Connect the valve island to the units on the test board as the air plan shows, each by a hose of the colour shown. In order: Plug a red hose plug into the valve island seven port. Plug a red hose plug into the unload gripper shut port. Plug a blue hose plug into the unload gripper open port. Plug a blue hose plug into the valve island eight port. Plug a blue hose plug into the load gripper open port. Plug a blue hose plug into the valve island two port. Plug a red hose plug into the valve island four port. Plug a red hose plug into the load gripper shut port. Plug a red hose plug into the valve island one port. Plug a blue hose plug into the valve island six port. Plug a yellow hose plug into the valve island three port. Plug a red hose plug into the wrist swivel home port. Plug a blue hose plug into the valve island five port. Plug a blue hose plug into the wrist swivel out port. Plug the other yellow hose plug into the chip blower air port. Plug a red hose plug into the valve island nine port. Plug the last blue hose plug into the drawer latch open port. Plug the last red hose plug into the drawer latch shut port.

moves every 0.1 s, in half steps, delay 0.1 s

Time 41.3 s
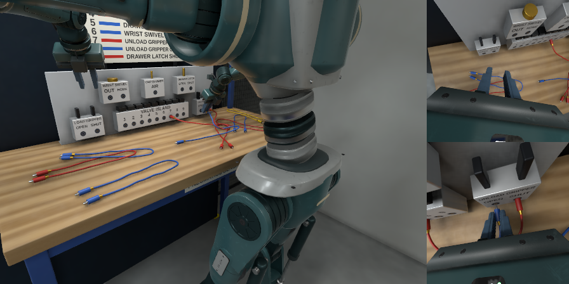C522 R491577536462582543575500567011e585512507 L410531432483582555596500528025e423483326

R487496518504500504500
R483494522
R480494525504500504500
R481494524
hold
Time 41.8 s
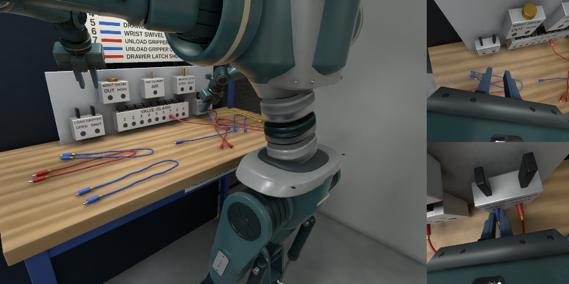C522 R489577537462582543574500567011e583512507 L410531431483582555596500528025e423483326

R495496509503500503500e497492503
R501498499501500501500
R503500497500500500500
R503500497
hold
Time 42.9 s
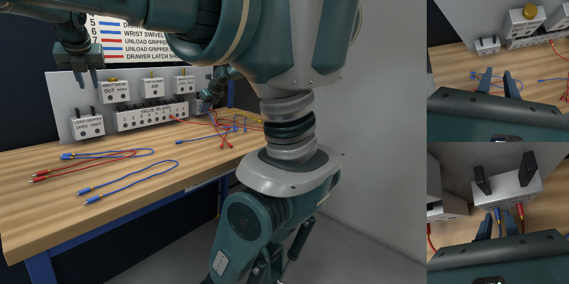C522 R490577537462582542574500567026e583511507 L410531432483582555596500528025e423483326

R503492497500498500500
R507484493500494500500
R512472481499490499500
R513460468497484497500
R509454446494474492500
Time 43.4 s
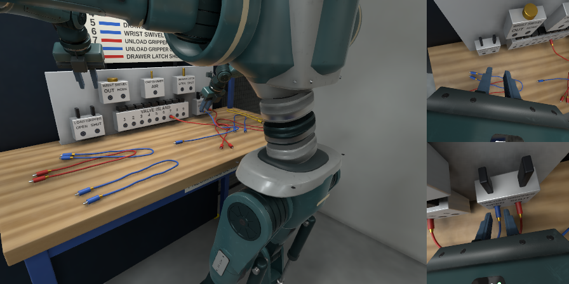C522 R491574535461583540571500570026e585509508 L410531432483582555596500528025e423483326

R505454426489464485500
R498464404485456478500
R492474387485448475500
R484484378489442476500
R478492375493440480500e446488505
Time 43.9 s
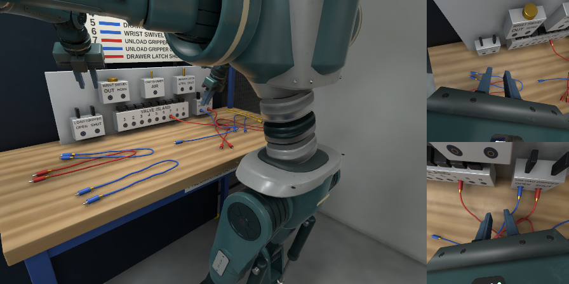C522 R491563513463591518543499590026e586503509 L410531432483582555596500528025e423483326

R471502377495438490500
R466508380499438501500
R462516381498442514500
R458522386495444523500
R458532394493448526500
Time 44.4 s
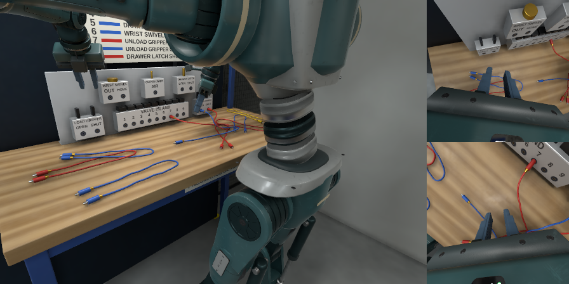C522 R483564480463593496487500599026e573504509 L410531432483582555596500528025e423483326

R460538404490452526500e474538487
R468542425490458520500e477532487
R476542449492466515500e481528488
R486532471495478509500
R494522489497488503500
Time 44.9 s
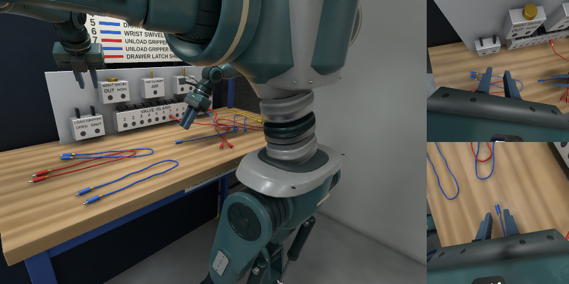C522 R473574457453583471447500585026e566514505 L410531432483582555596500528025e423483326

R496510499499494501500
R499506501
R500502500
hold
hold
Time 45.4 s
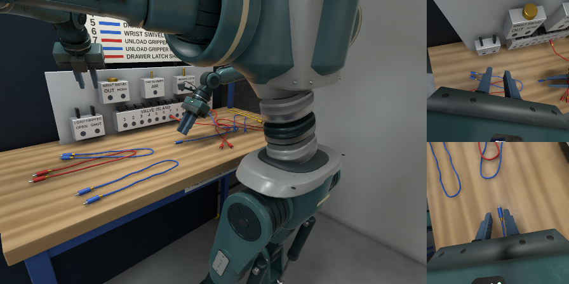C522 R472577456453582467442500582026e565515505 L410531432483582555596500528025e423483326

R499508499
R496516499
R493526499
R493530499
R494530497
R496526499
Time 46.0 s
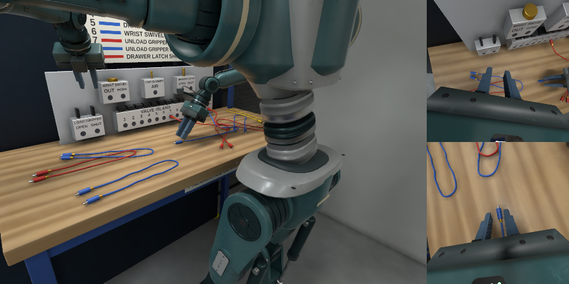C522 R471581456453582467442500582026e564518503 L410531432483582555596500528025e423483326

R496516499
R497508497
hold
hold
hold
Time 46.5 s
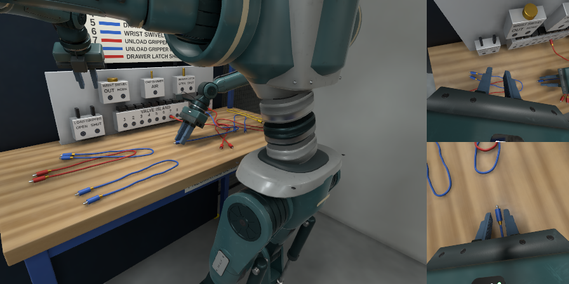C522 R470586455453582467442500582026e562520502 L410531432483582555596500528025e423483326

R500500503499500499474
hold
R500500500500500500500
hold
hold
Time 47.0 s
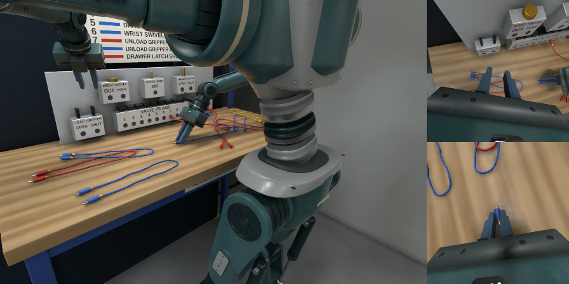C522 R470586455454582467442500582011e562520502 L410531432483582555596500528025e423483326

hold
R500494500500502500500
R503486500500504500500
R503470506501510499500
R505452515501518499500
R506440529500532500500
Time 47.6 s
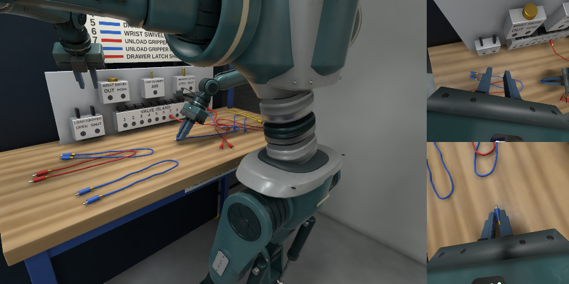C522 R471583456453582469445500584011e563519503 L410531432483582555596500528025e423483326

R505436551500546500500
R505442569500558500500
R504454585500568500500e529488507
R503468595500574500500e520492505
R502482599500576500500
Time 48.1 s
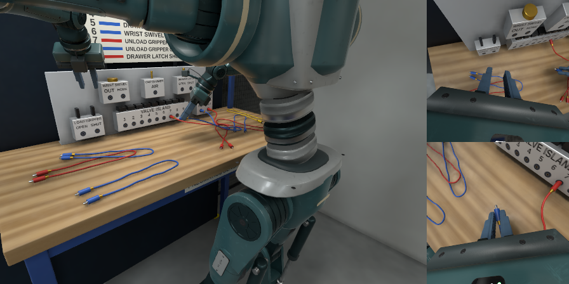C522 R472567474443582497495500600011e572515506 L410531432483582555596500528025e423483326

R500496598500576500500
R500512595501574501500
R496526588503568500500
R488540578501558499500
R480544563500544500500
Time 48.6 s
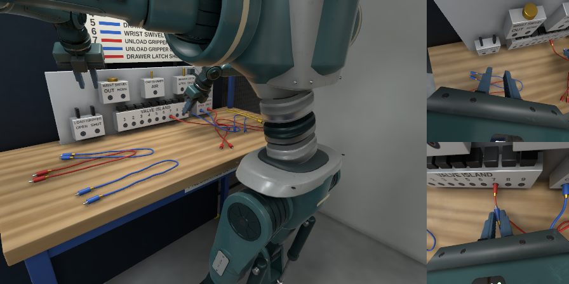C522 R472569499454582533558500581011e570518504 L410531432483582555596500528025e423483326

R477542546500530500500e462516485
R477532531500518500500e468508490
R484520518500508500500
R489510509
R493502505
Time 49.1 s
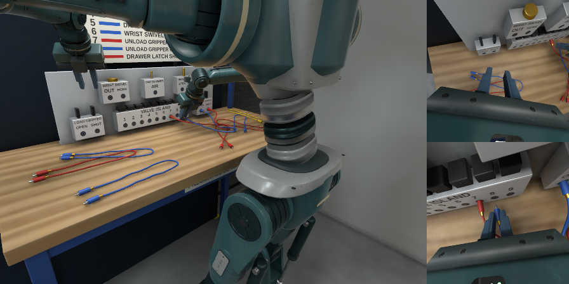C522 R467577509462582542574500567011e562523501 L410531432483582555596500528025e423483326

hold
hold
hold
R495498506
R491498513
R489498515
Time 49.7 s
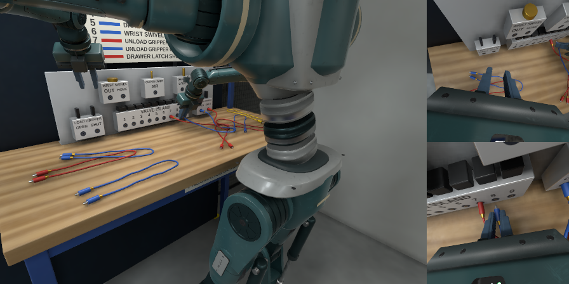C522 R467577509462582542574500568011e561523501 L410531432483582555596500528025e423483326

R489498515
R488498516501500501500
R485496519504500504500
R481496524
R480494528504502504500
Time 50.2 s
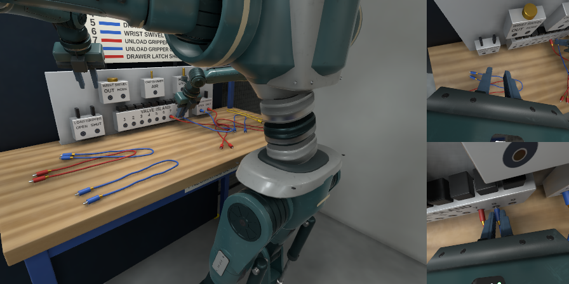C522 R464577512461582541574500568011e559522500 L410531431483582555596500528025e423483326

R481494526
R487494520
R493496510504500504500
R500498500501500501500
R501498499
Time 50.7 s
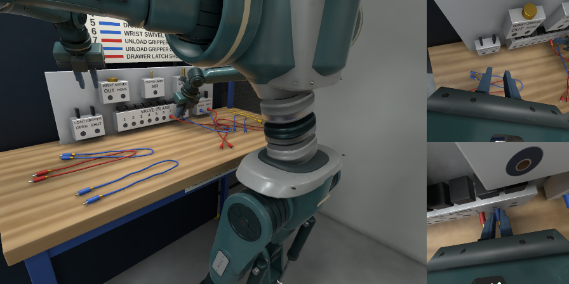C522 R463577513462583541574500568011e558522500 L410531431483582555596500528025e423483326

hold
R501498499500500500500
hold
hold
R501498499500500500515
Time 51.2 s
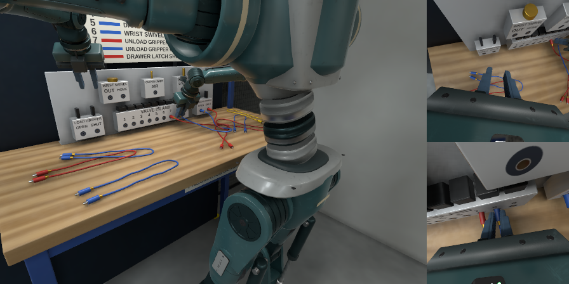C522 R463577513462583541574500567011e559522500 L410531432483582555596500528025e423483326

hold
R500500500
hold
R500500500 L499502499500498500500
R504494496 L496506496500492500500
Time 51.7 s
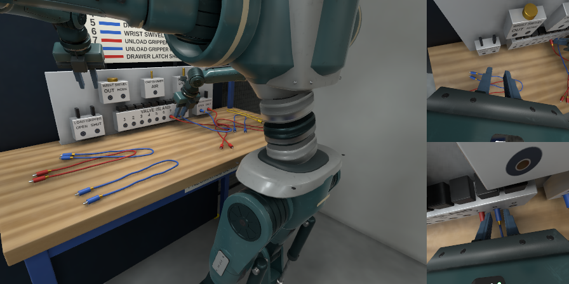C522 R463577513462583541574500567026e559522500 L410531432483582555596500529025e423483326

R507484493500498500500 L492512490500482500500
R515470489500494500500 L486522479500466500500
R526456489500492500500e529476518 L480534468499452501500
R544444494500490500500e548466525 L481542456499440501500
R558434501500484500500 L482548446499430501500
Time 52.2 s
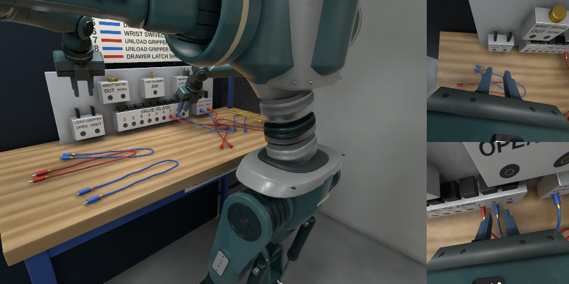C522 R468569511460582540571500571026e563520502 L406537426468582548583500555025e423484325

R574428513500480500500 L487550437499426501500
R585426526500478500500 L495550431500426503500
R589426530500476500500 L506548425500426503500
R591424531500476500500 L516548420499426501500
R592424532500476500500 L524548417499424501500e491510519
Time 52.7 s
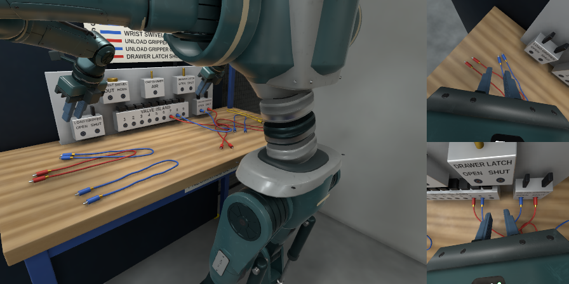C522 R489549516452582532556500583026e587508508 L405551408445582517530500595025e422488326

R588428531499476499500 L534548418499426501500e491512524
R575438528499480499500 L547548418499426501500e491518524
R561448523500484500500 L556550418499426501500e493522523
R542464516500488500500 L559550424499428501500
R524480509500492500500 L558550434499432501500
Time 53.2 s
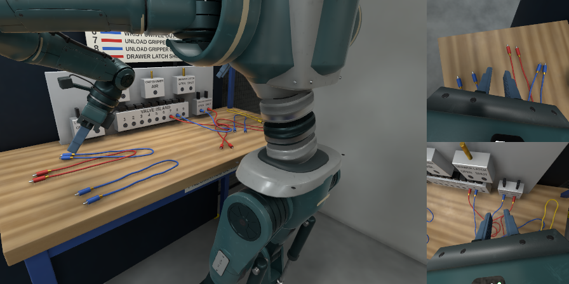C522 R510532523447582523540500592026e612496503 L416565386447582478462500592025e421493331

R510492504 L546550447499442501500
R503496503 L529544462499454501500
L515532478500470500500
L504520490500484500500
L500512497
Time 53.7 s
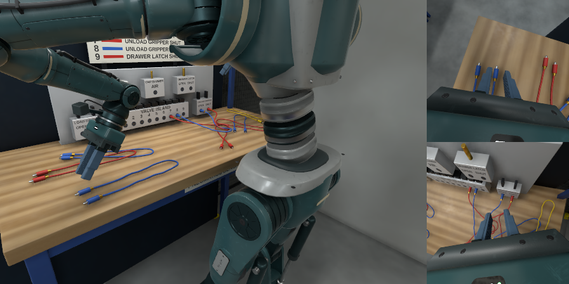C522 R512531524447582521537500593026e615494501 L425576375461582458427500568025e420499335

L500506500500498500500
hold
hold
L500508500501500499500
L500516500
L500526500
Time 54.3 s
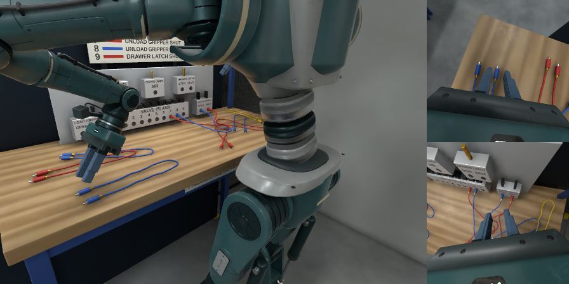C522 R512531524447582521537500593026e615494501 L425578375462582457426500567025e420500335

L499532501501500499500e498508511
L499530501e498506511
L499524499e499506507
L500516497
L500508500
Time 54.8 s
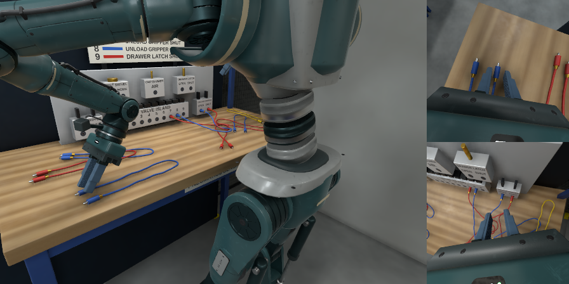C522 R512531524447582521537500593026e615494502 L425585375463583458425500567025e420502338

L500506500
L500506500501500499500
hold
hold
L500506500501500499475
hold
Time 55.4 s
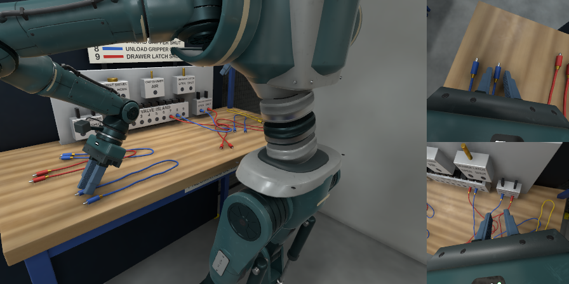C522 R512531524447582521537500593026e615494502 L425586375462583458425500566025e420502338

R500500500
hold
hold
hold
L503500497
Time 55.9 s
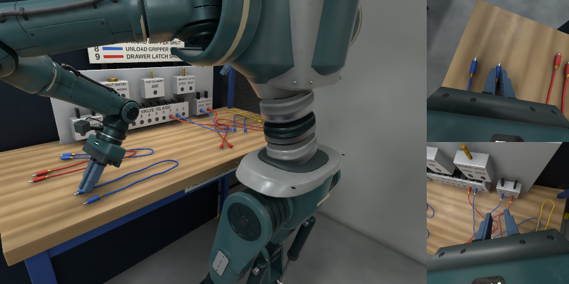C522 R512531524447582521537500593026e615494501 L424586376462583459425499567010e420502338

L503488497499504499500
L502470504499510499500
L499458516500518500500
L492456533500530500500
L481460553500544500500
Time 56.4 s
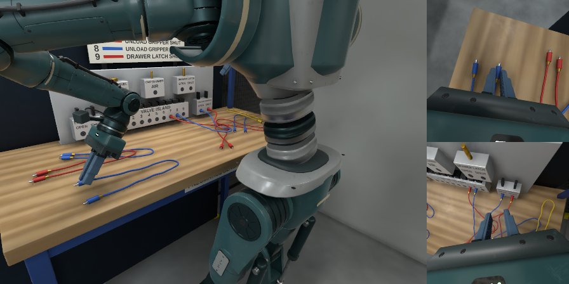C522 R512531524447582521537500593026e615494501 L424579377458583463433500574011e420500336

L472470575499558499500e490480523
L463482591500568500500e492484530
L458490600500572500500e493486526
L458492600501572499500e495484514
L457492601501574499500e496482507
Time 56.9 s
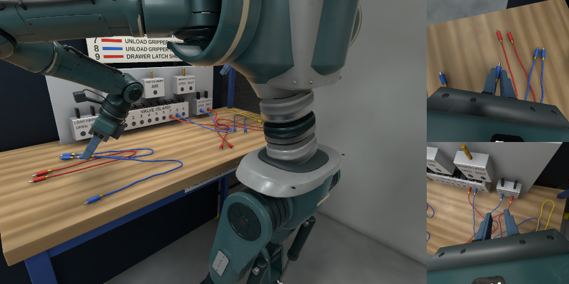C522 R512531524447582521537500593026e615494501 L416573400444582491485500599011e418496342

L455492603501574499500e497484506
L457494601501574499500e497482503
L457496598501572499500e498482509
L458506588501564499500e497486516
L457518580503556497500
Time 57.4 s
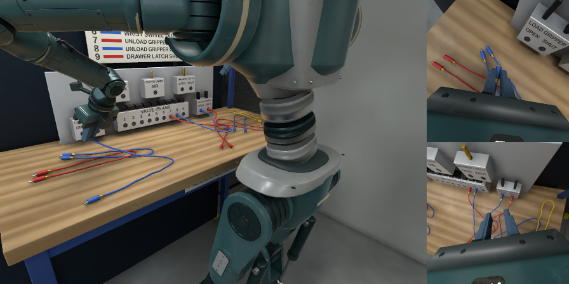C522 R512530524447582521537500593026e615494501 L405570427450582528550501586011e417492345

L462526563501542499500
L468530544501528499500
L476528527501516499500
L482518516500508500500
L492508509
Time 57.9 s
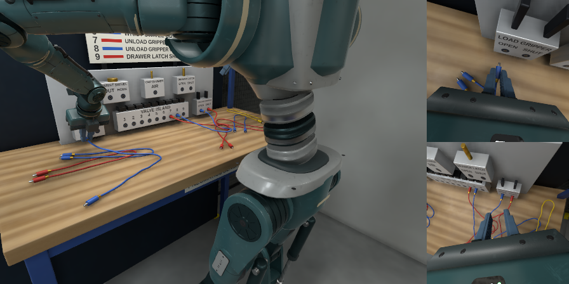C522 R512531524447582521537500593026e615495501 L396577440461582542574500568011e416492352

L496502504
hold
hold
hold
L500496503499500499500
L503492506
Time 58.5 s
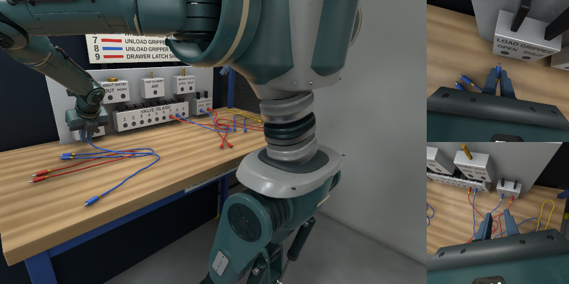C522 R512531524447582521537500593026e615495502 L395577441461582542574500567011e416493354

L502490507497500497500
L500490508
L492494515500500497500
L484498521
L481500521500500500500
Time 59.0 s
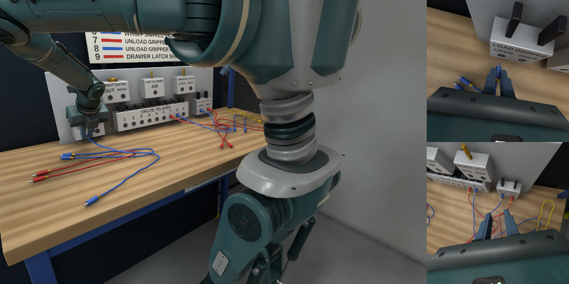C522 R512531524447582521537500593026e615495502 L395575444463583541574500567011e416492356

L485498516e501494517
L487496515503500503500e501494514
L480494519504500504500
L477492522506500505500
L473492527
